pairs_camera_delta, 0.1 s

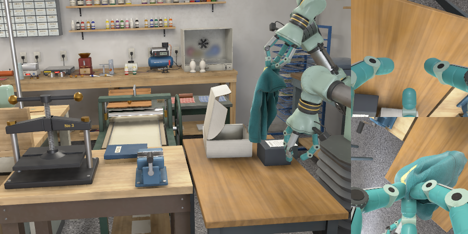R 329 -177 1307, -49 84 24, 87 45 21, 3, tips 0 -12 144, 8 4 143, -8 4 143. L 359 112 1157, -12 88 46, -65 28 -71, 40, tips 0 28 146, 25 -15 146, -24 -14 147. Base. Camera 622, -3 -96 -27

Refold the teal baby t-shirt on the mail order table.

R: position x=+3 y=+1 z=-1 rotation rx=+0.0 ry=+0.1 rz=-0.2 grip=+10 thumb thumb_x=+0 thumb_y=+19 thumb_z=-12 index index_x=-25 index_y=-13 index_z=-20 middle middle_x=+24 middle_y=-13 middle_z=-19 | L: rotation rx=-0.1 ry=+0.0 rz=+0.0 grip=+1 thumb thumb_x=+0 thumb_y=+0 thumb_z=+0 index index_x=+0 index_y=+0 index_z=+0 middle middle_x=+0 middle_y=+0 middle_z=+0 | base forward=+0 left=+0 turn_left=+0.0
